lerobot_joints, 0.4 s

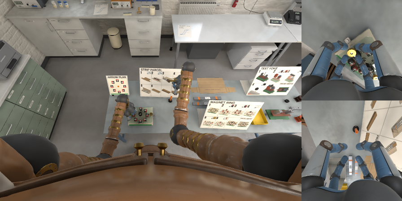R joints -41 18 51 96 -14 -106 32, 626 -237 236, 0 0 -100, 71 -71 0, 46, tips 0 -32 179, 32 0 179, 0 33 179, -32 0 179. L joints -14 -6 7 93 1 -88 -166, 487 195 66, -1 -1 -100, 99 13 -1, 41, tips 0 30 179, 30 0 179, 0 -31 179, -30 -1 178. Torso joints 742. Base. Head 0 63. Camera 99 0 1106, 45 0 -89, 0 -100 0
{"right_j1.pos": -41.4, "right_j2.pos": 17.9, "right_j3.pos": 51.4, "right_j4.pos": 95.7, "right_j5.pos": -14.2, "right_j6.pos": -106.4, "right_j7.pos": 32.2, "right_grip.pos": 23, "right_thumb_x.pos": 0.0, "right_thumb_y.pos": -32.5, "right_thumb_z.pos": 178.5, "right_index_x.pos": 32.3, "right_index_y.pos": -0.2, "right_index_z.pos": 179.0, "right_middle_x.pos": 0.2, "right_middle_y.pos": 32.7, "right_middle_z.pos": 178.6, "right_ring_x.pos": -32.5, "right_ring_y.pos": 0.0, "right_ring_z.pos": 179.3, "left_j1.pos": -14.3, "left_j2.pos": -5.7, "left_j3.pos": 7.2, "left_j4.pos": 93.0, "left_j5.pos": 1.1, "left_j6.pos": -87.5, "left_j7.pos": -165.5, "left_grip.pos": 21, "left_thumb_x.pos": 0.0, "left_thumb_y.pos": 30.0, "left_thumb_z.pos": 178.7, "left_index_x.pos": 29.6, "left_index_y.pos": -0.1, "left_index_z.pos": 178.8, "left_middle_x.pos": 0.0, "left_middle_y.pos": -30.6, "left_middle_z.pos": 178.6, "left_ring_x.pos": -30.4, "left_ring_y.pos": -0.6, "left_ring_z.pos": 178.2, "t1.pos": 741.5, "forward.pos": 0.0, "left.pos": 0.0, "turn_left.pos": 0.0, "pan.pos": -0.1, "tilt.pos": 63.0}

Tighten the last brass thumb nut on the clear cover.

{"right_j1.pos": -41.4, "right_j2.pos": 17.9, "right_j3.pos": 51.4, "right_j4.pos": 95.6, "right_j5.pos": -14.2, "right_j6.pos": -106.4, "right_j7.pos": 32.2, "right_grip.pos": 23, "right_thumb_x.pos": 0.0, "right_thumb_y.pos": -32.5, "right_thumb_z.pos": 178.5, "right_index_x.pos": 32.2, "right_index_y.pos": -0.2, "right_index_z.pos": 179.0, "right_middle_x.pos": 0.2, "right_middle_y.pos": 32.4, "right_middle_z.pos": 177.9, "right_ring_x.pos": -32.4, "right_ring_y.pos": 0.0, "right_ring_z.pos": 179.3, "left_j1.pos": -12.7, "left_j2.pos": -5.7, "left_j3.pos": 5.7, "left_j4.pos": 93.5, "left_j5.pos": 0.9, "left_j6.pos": -87.8, "left_j7.pos": -139.2, "left_grip.pos": 22, "left_thumb_x.pos": 0.0, "left_thumb_y.pos": 30.0, "left_thumb_z.pos": 178.5, "left_index_x.pos": 29.7, "left_index_y.pos": 0.0, "left_index_z.pos": 178.6, "left_middle_x.pos": 0.0, "left_middle_y.pos": -31.6, "left_middle_z.pos": 178.5, "left_ring_x.pos": -30.3, "left_ring_y.pos": 0.4, "left_ring_z.pos": 179.2, "t1.pos": 741.5, "forward.pos": 0.0, "left.pos": 0.0, "turn_left.pos": 0.0, "pan.pos": -0.1, "tilt.pos": 63.0}
